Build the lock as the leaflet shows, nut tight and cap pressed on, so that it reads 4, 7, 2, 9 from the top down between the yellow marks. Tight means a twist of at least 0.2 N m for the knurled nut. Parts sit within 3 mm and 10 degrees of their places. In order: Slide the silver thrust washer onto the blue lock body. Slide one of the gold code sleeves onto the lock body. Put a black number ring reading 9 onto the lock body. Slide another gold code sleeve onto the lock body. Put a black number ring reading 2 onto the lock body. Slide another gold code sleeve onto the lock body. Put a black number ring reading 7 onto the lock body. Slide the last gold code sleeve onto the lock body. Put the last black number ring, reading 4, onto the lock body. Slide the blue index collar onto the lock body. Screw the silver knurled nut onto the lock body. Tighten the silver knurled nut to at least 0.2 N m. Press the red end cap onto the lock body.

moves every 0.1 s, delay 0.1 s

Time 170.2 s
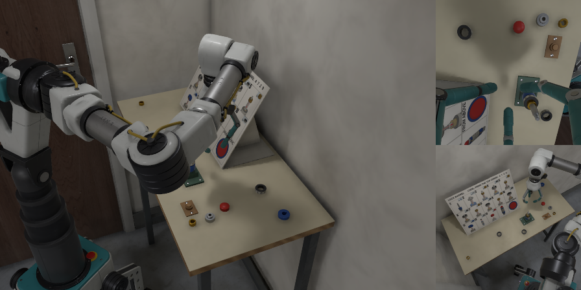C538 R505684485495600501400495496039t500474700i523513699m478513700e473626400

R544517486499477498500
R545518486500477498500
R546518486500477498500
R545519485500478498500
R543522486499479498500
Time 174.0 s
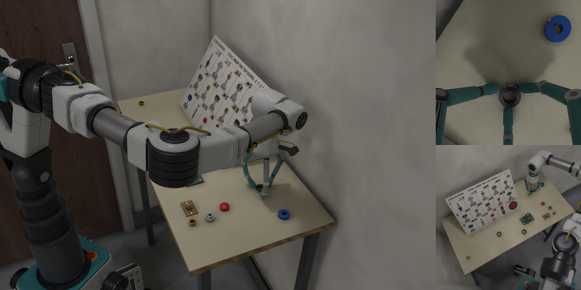C538 R536716477498600498415498447034t500477700i521512699m479512700e479628406

Rt500501500i499499500m502499500
Rt500507498i491495497m509494497
Rt500513495i483490494m517490493
Rt500517494i479488492m522487491
hold
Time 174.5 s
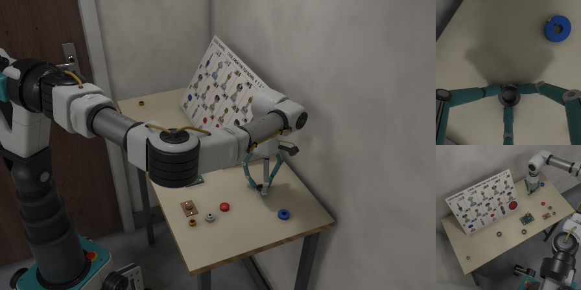C538 R536716477498600498415498447028t500481699i519511699m482511699e479628406

Rt500515495
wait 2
R499493499
R498485499500501500500
R496475500500503500500
R491469502500506500500
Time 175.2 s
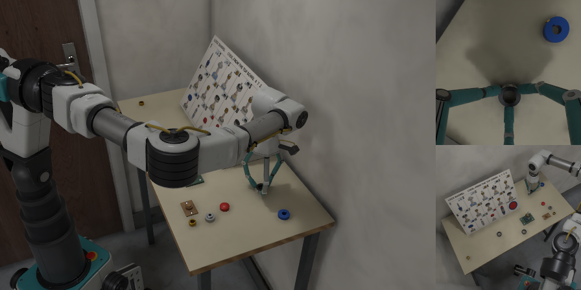C538 R536713477498600498415498448028t500481699i519511699m483511699e478628405

R484469504500512500500i479489492m520486491
R477472506500517500500
R472476508500520500500e494501494
R470478509500521500500
R470479509500521500500
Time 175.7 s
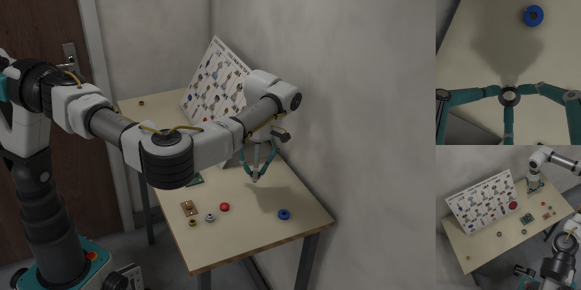C538 R530702479498600499407498464028t500481699i518511699m482511699e476627403

R470479509500521501500
R470480508500521501500
R471480508500521501500
R471480508500522501500
R470481508500522501500
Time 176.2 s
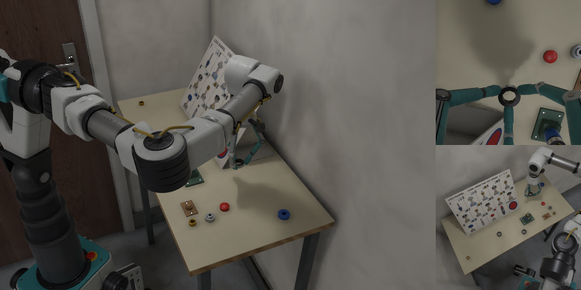C538 R517693482498600500400498497028t500481699i518511699m482511699e474626401

R469481509500521501500e499502498
R469482509500521501500
R469482509501521500500
R468484509500522500500
R467486509500522501500
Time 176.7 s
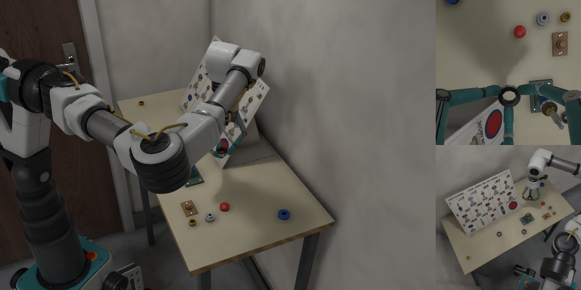C538 R506687485497600500403497526028t500481699i518511699m482511699e474626401

R467490509500521501500
R466493509500521501500
R465495509500520501500e501502500
R464497510501516501500
R466500509501510501500
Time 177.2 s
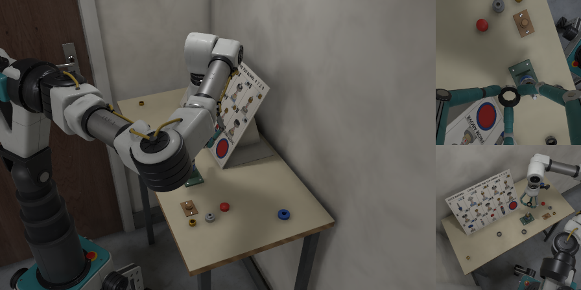C538 R491683488497600502418497557028t500481699i518511699m482511699e475626402

R474503506
R484505503
R492505501
hold
R498500500t500514496i481488493m520485492
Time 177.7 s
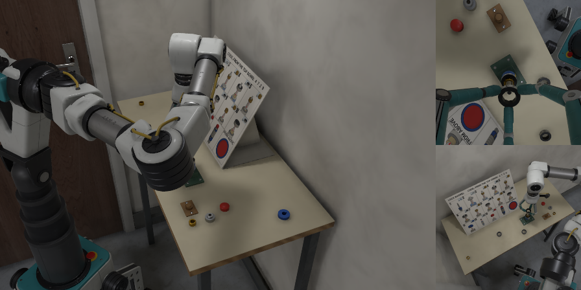C538 R483684490497600502421496562028t500481699i518511699m482511699e475626402

hold
hold
hold
R499500500500499500500
R499502500500497499500
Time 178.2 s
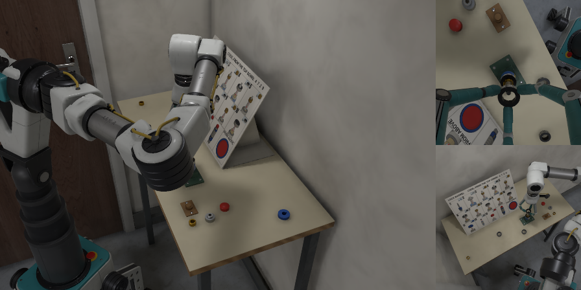C538 R483685490497600503421496562028t500480699i518511699m482510699e475626402

R499503500500496499500
R499504500500496499500
R498505500500496499500
R498506500500496500500
R498506500500497500500
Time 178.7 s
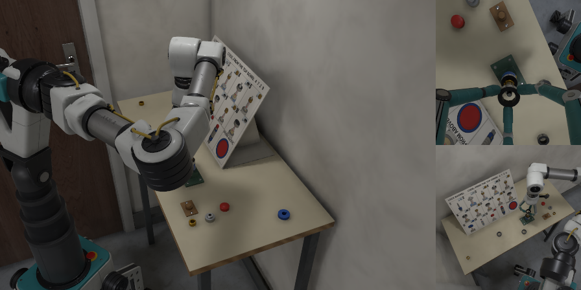C538 R483687491497600502418497557028t500480699i518511699m482510699e475626402

R499506500
R499506500
R499506500501499499500
R498506499
R498505499
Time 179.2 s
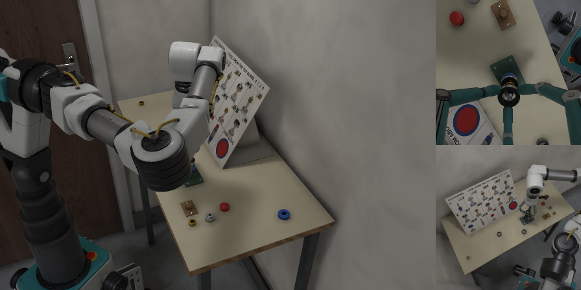C538 R483690491498600503417497555028t500480699i518511699m482510699e474625401

R499506500500500500500
R499506500
R499506500m521487491
R499505500
R499505500
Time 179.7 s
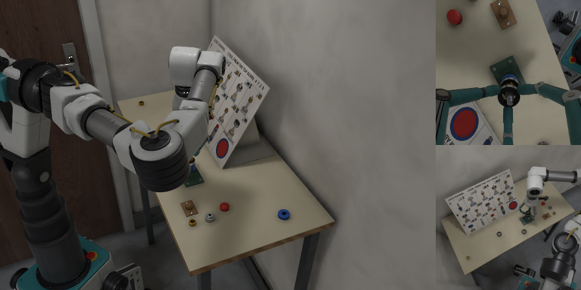C538 R484693491498600503417497555028t500480699i518511699m482510699e474625401

R499505500
R498504500
R498503500
hold
hold
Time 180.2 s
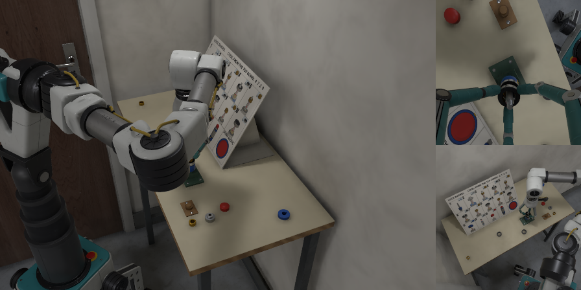C538 R483696491498600503417496555028t500480699i518511699m482510699e473625401

hold
R499499500
hold
R498499500500499500500
hold
R497500500
R497501500
R498502500
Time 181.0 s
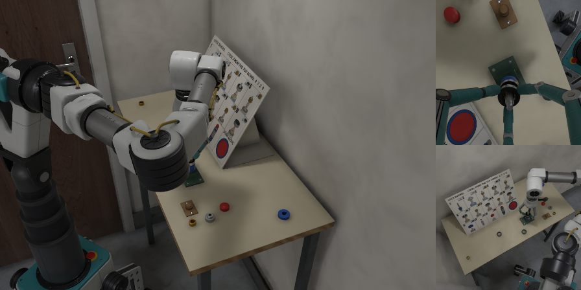C538 R483696491497600503416496554028t500480699i518511699m482510699e473625401

R498502500e498503498
R498502500
R498503500500501500500m520486492
R499503500500502500500
R499503500500503500500
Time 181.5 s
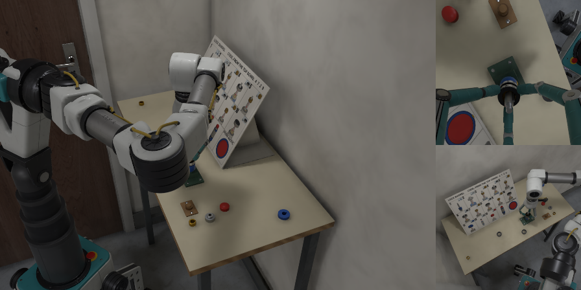C538 R483697491497600503416496555028t500480699i518510699m482510699e474626400

R498504500500503500500
R498504500500503500500
R498503500500503500500
R498502500
R499502501t500514495m518490493
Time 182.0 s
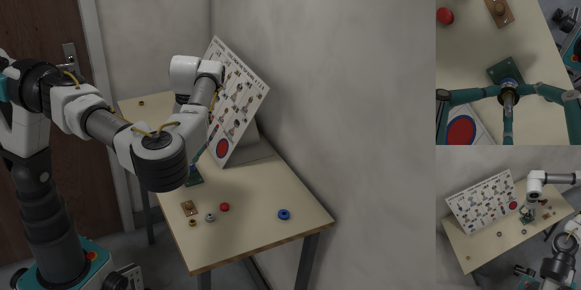C538 R483699490497600503419496558022t500482698i515508698m484508698e474626401

hold
R499499500
hold
hold
hold
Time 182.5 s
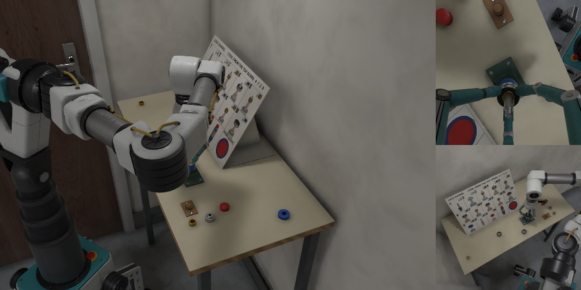C538 R483699490497600503419496559022t500483698i515509698m485509698e474626401

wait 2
Rt500508498i490494497m511493496
R499499501t500501500i498499500m502499500
Rt500499500i501500500m499500500
Rt500498500i502502500m497501500
Rt500497500i502502500m497501500
Rt500497500i503502500m497502500
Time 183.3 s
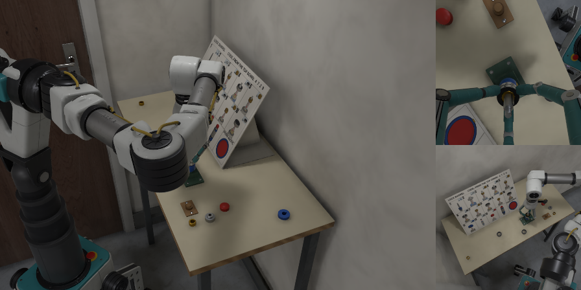C538 R483699491497600503419496559025t500481698i516509698m484510698e474626401

Rt500494500i505503500m495503500
Rt500494501i505503501m495503501
Ri505503501m496502501
Rt500498501
Rt500499500m498501500
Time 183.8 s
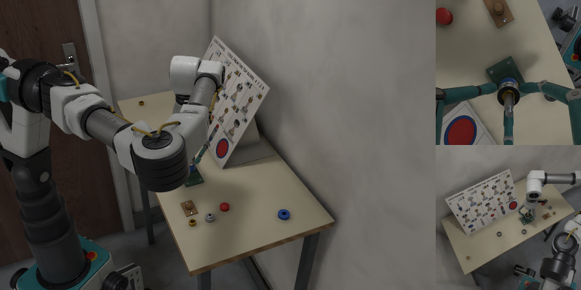C538 R483699491497600503419496559041t500473699i523514699m477514699e474626401

Rt500499500
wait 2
R498491500
R498482500
R498468500
R497459501
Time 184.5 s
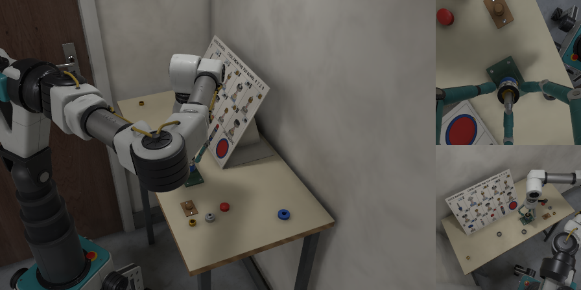C538 R483696491497600503419496559043t500472699i524514699m475514699e474625401

R492456510500498500500
R486461522499496500500
R480475536499492500500
R476488546499489500500
R473498550500487500500
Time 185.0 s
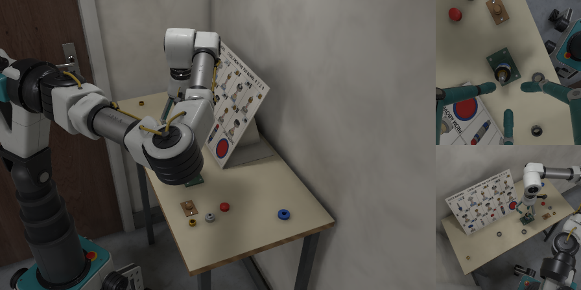C538 R479681499497600502416497554043t500472699i524514699m475514699e485628414

R471503552500486499500
R471506552500486499500
R471508553500486500500t500502500i499499500m502499500e527513569
R471509553500486500500t500504500i497498500m504498500
R472509553500486500500t500504500
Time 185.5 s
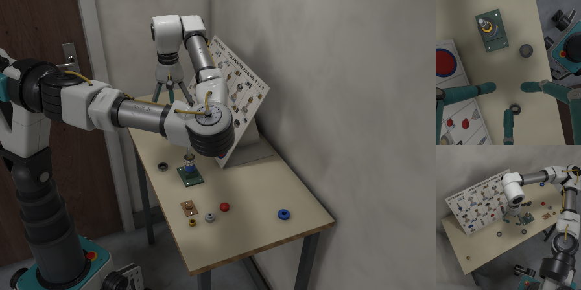C538 R467684522498600501407497536042t500473699i524514699m476514699e500634446

R472509552500486500500t500504500i497498500m504498500
R472508551500486500500i497498499m503498499e506509564
R470508550500486500500t500508498i490495497m510494497
R469507551501486500500t500501500i500500501m501499500
R469508551501486500500t500505499i495497499m506496499e495501560
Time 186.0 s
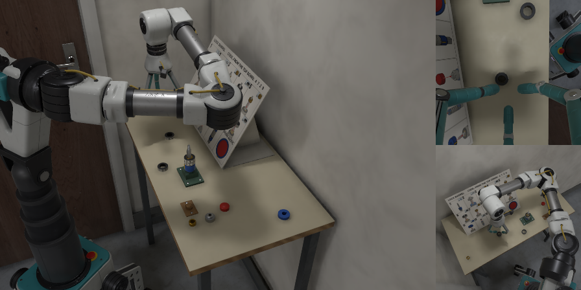C538 R457687542497600499402497518028t500479699i518510698m483510698e502637471

R471508552501486500500t500496501i504502502m495503502e492495556
R472508552501486499500
R472508552501486499500t500496501
R471508552500486500500
R472507553500486500500
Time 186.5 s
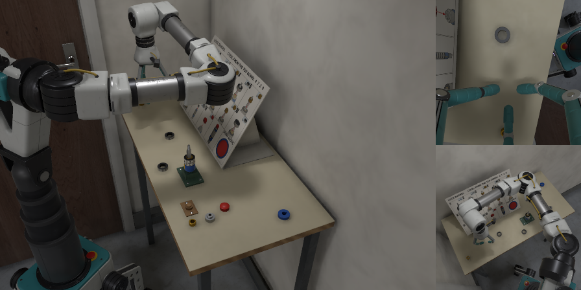C538 R444691565498600499400498497030t500478699i519511699m481511699e498637498

R471507552500487500500
R471509551501488500500
R472513550501492500500
R475519546
R482528533
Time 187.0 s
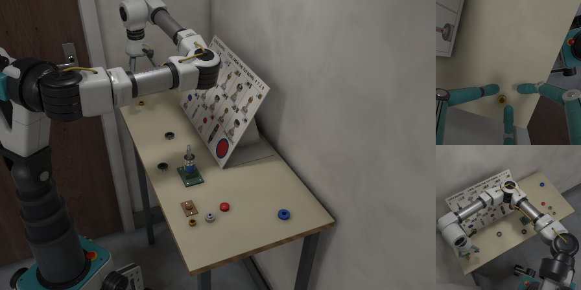C538 R432695587498600498402497479031t500478699i519511699m481511699e487639520

R490534517
R497531506
R499522501
R499512500
hold
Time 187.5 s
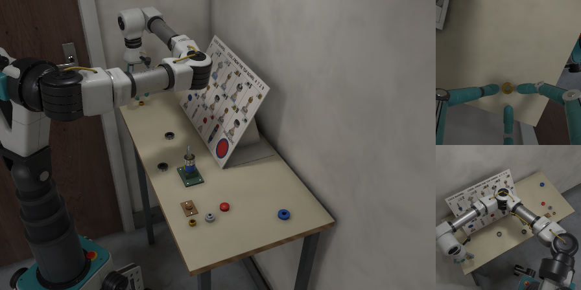C538 R428708596498600498403497478031t500478699i519511699m481511699e483645526

hold
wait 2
R499500499
R499502500
R499504500
R500505500e502499498
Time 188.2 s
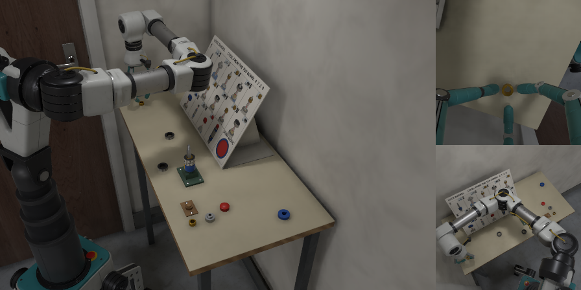C538 R428710596498600498403497478031t500478699i519511699m481511699e483645526

R500505500
R501505500
R500505500
R500506500
R500506500
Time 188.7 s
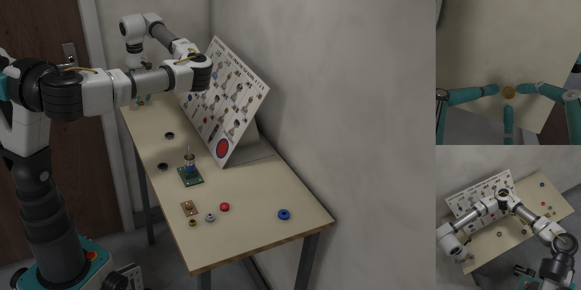C538 R429712596498600498403497478031t500478699i519511699m481511699e483646526

R499506500
R499505500
R499504499
R499503499
hold
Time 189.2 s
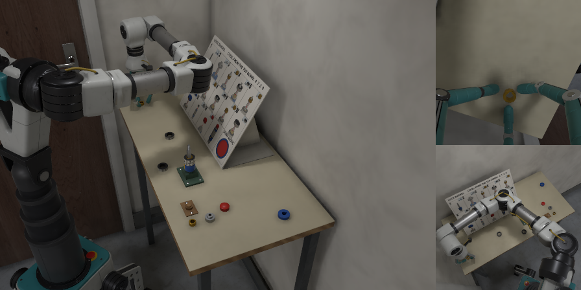C538 R429715596498600498403497478031t500478699i519511699m481511699e483647526

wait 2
Ri499500500m501499500
Rt500504500i496498500m504497500
hold
R499499500t500504500i496498500m504498500
Rt500504500i496498500m504498500
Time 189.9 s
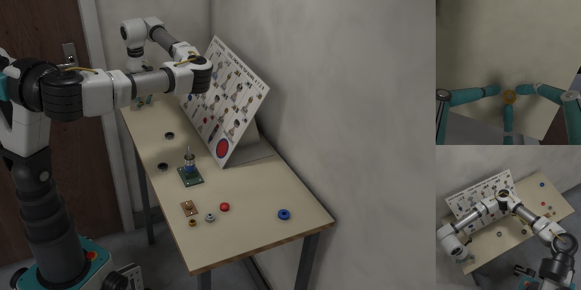C538 R429716596498600498403497478024t500481699i516509699m484509699e483647525

Rt500504500i496498500m504498500
Rt500504500i500499500m504498500
Rt500504500i501500500m500501500
Rt500501500
Rt500503499i492496498m507496498
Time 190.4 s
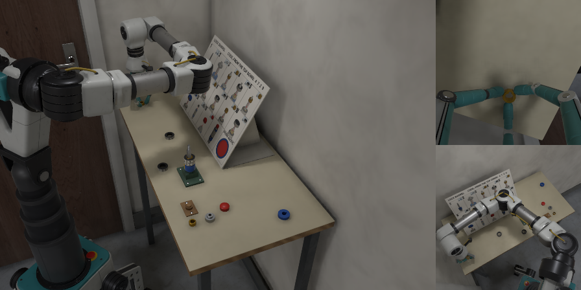C538 R429715596498600498403497478018t500487700i515508700m486508700e483647525

Rt500507497i485492495m513492495
Rt500511496i482490493m518489493
Rt500511496i483492493m517491493
hold
hold
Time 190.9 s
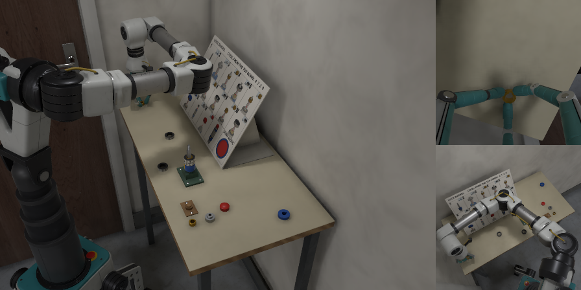C538 R429716596498600498403497478015t500488699i513507699m487507699e483647525

R498493500m517492494
R499486499
R501476494
R505471485
R511473474
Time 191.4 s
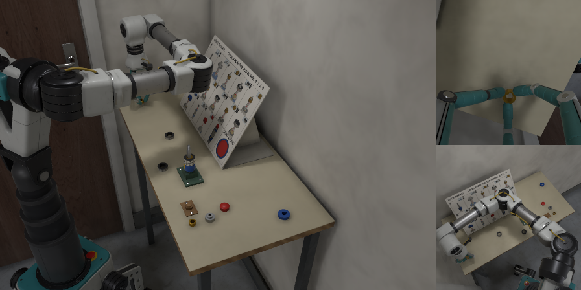C538 R429711595498600498403498478015t500488699i513507699m487507699e484644524

R517479464
R521484456
R522485453500500500500m518493494
R522484452
R522484453
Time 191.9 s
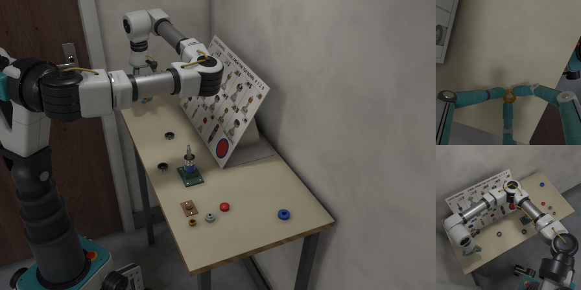C538 R436703581498600499403498478015t500488698i513507699m487507699e492642512

R521485455499502499500
R520486458499504499500
R519488462500510500500
R517489464500516500500
R515490466500520500500
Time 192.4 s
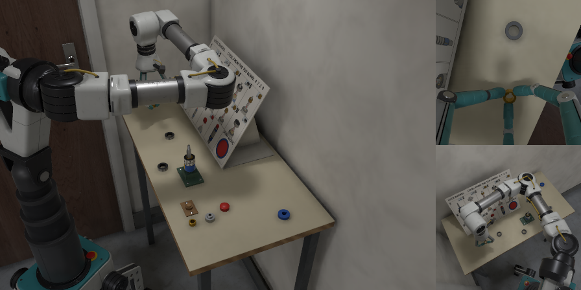C538 R446697563498600500402498483015t500488698i513507699m487508700e499639493

R514490466499522500500t500509497i483493494m518492493
R514490467499522500500
R514489467500522500500
R514489468500522500500
R514489468500522500500
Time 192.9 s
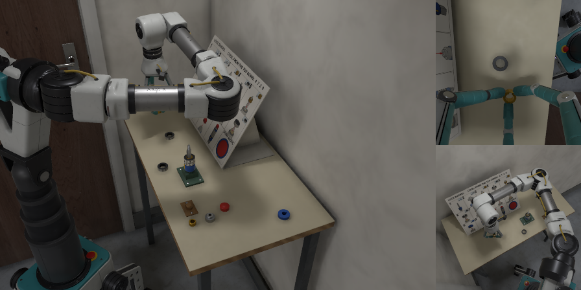C538 R454693548498600501401498514015t500488698i513507699m487507700e502637475

R515490469500522500500
R515490469500522500500
R514490468499522500500
R514489467499522500500
R514489467500522500500
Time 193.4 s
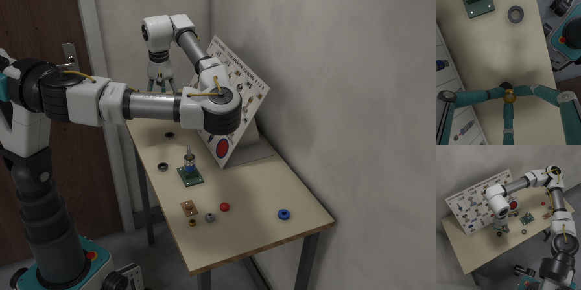C538 R462689532498600502412498548015t500488698i513507699m487507700e501634454

R514489467500522500500i482494493
R514490467500522500500
R514490468500522500500
R514491468500522500500
R514491468500522500500
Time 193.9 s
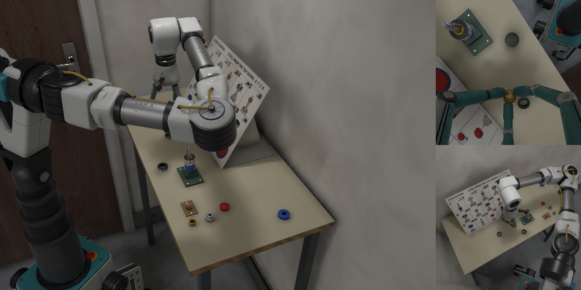C538 R468686519498600503430497571015t500488698i512508699m487507700e498632438

R514492468500522501500
R515492468500522501500
R516493467500522500500
R516495466500522500500e471497455
R515497467500522500500i483493494m519493493
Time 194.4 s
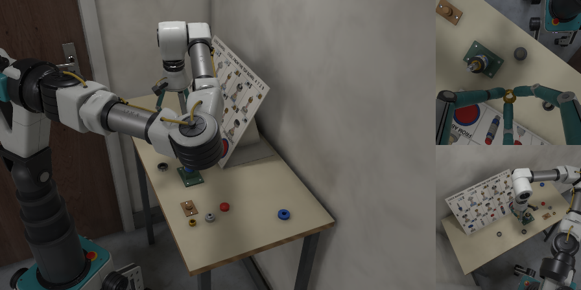C538 R476682503499600504460496591015t500488698i512508699m487507700e486629416

R515498468500521500500
R513499470500520500500
R511500473500518500500e473499469
R506503482500513500500
R502506491500508500500
